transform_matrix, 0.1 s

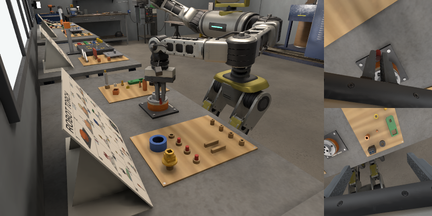R 368 -292 1141, 0 0 -100, -17 -99 0, 110. L 456 103 884, 1 1 -100, 73 -68 0, 10. Base. Camera 814 836 1236, -40 -81 -44, -89 45 -2
right matrix: 0.986 -0.169 0.000 0.368 -0.169 -0.986 -0.004 -0.292 0.001 0.004 -1.000 1.141; gripper: 0.110
left matrix: 0.679 0.734 0.007 0.456 0.734 -0.679 0.010 0.103 0.012 -0.001 -1.000 0.884; gripper: 0.010
base: 0.000 0.000 0.000

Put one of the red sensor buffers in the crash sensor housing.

right matrix: 0.986 -0.170 0.000 0.367 -0.170 -0.986 -0.004 -0.292 0.001 0.004 -1.000 1.141
left matrix: 0.691 0.722 -0.001 0.445 0.722 -0.691 0.001 0.049 0.000 -0.001 -1.000 0.898; gripper: 0.000
